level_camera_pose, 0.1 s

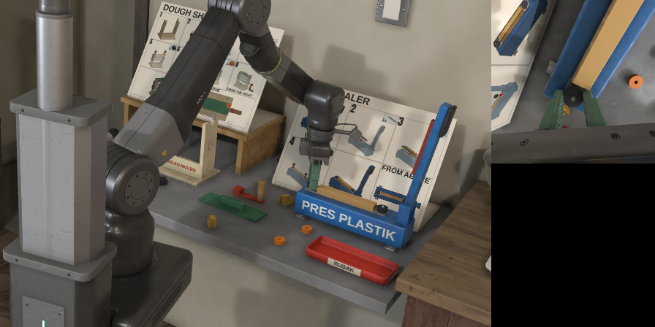R 246 784 1689, -1 100 0, 1 0 -100, 24. Base. Camera 866, 4 40 91, 100 -10 0
R561696672499600500501500400024 B500500500

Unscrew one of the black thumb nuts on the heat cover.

R562696672500600500504500400039
